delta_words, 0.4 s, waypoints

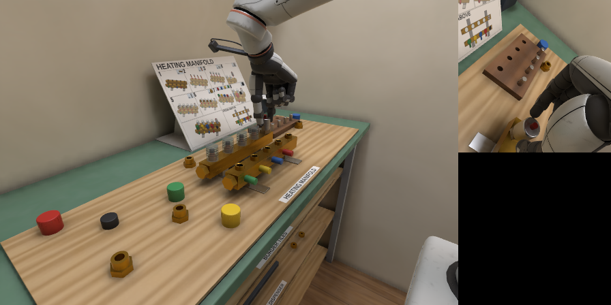R 106 212 729, 1 100 -1, 57 1 82, 23, tips 21 36 177, 21 98 178, 9 63 101, -14 58 89, -31 57 81. Base. Camera 321, -1 41 91, 100 2 0

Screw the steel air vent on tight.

R up 1 near 1 ccw 39 tipleft 1 close 1t500500500i499499500m500499505r500500504l501499502 B500500500
